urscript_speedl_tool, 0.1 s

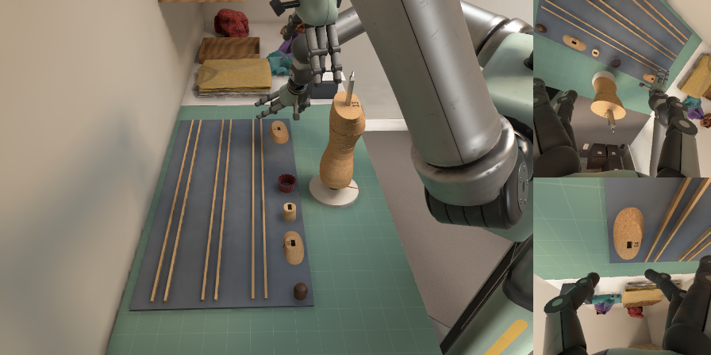R 70 658 1078, -13 85 50, -98 -5 -17, 67, tips 0 -43 145, 23 102 129, 0 41 147, -23 103 129. L 76 316 741, -13 97 20, -40 -24 89, 126, tips 0 76 145, 23 -102 130, 0 -74 147, -23 -102 129. Base. Camera 1575, 0 67 74, 100 0 0

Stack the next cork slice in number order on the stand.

speedl(in_tool([0.045, 0.056, 0.031, 0.04, -0.08, 0.12]), a=5) # right
rq_move(121) # right
set_thumb([0.000, 0.000, 0.000]) # right
set_index([0.000, 0.000, 0.000]) # right
set_middle([0.000, 0.000, 0.000]) # right
set_ring([0.000, 0.000, 0.000]) # right
speedl(in_tool([0.005, -0.002, 0.000, 0.00, 0.00, 0.00]), a=5) # left
rq_move(0) # left
set_thumb([0.000, 0.000, 0.000]) # left
set_index([0.000, 0.000, 0.000]) # left
set_middle([0.000, 0.000, 0.000]) # left
set_ring([0.000, 0.000, 0.000]) # left
set_base([0.000, 0.000, 0.00])
